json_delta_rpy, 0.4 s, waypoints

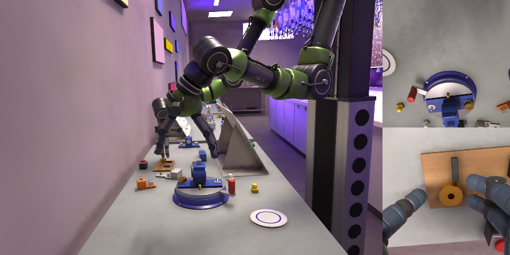R 560 -331 53, 0 1 -100, 28 96 1, 40, tips 0 -29 145, 12 28 147, -12 28 147. L 600 320 233, 0 0 -100, 86 -50 0, 126, tips 0 75 145, 12 -74 147, -12 -74 147. Base. Camera 743 989 415, -23 -96 -18, -97 24 -4

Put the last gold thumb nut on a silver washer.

{"right": {"position": {"x": 14.0, "y": -1.0, "z": -14.6}, "rotation": {"roll": -0.7, "pitch": -0.1, "yaw": 1.0}, "thumb": {"thumb_x": 0.0, "thumb_y": -0.8, "thumb_z": -0.1}, "index": {"index_x": 0.0, "index_y": 0.1, "index_z": -0.1}, "middle": {"middle_x": 0.0, "middle_y": 0.1, "middle_z": -0.1}}, "left": {"position": {"x": 0.2, "y": 0.2, "z": -0.2}}, "base": {"forward": 0.1, "left": 0.0, "turn_left": 0.0}}
